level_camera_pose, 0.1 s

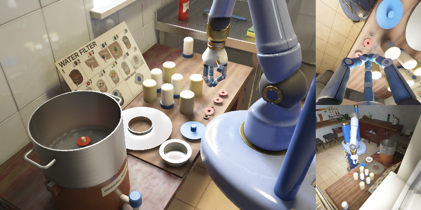R 196 646 952, 0 100 -1, -89 1 46, 0, tips 0 -7 147, 6 3 148, -6 3 148. Base. Camera 805, -1 62 79, 100 1 0
R549661488500600499411501546000t500500500i500500500m500500500 B500500500

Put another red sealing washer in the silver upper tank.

R549666488500600500411500546000t500509495i486492491m513493492
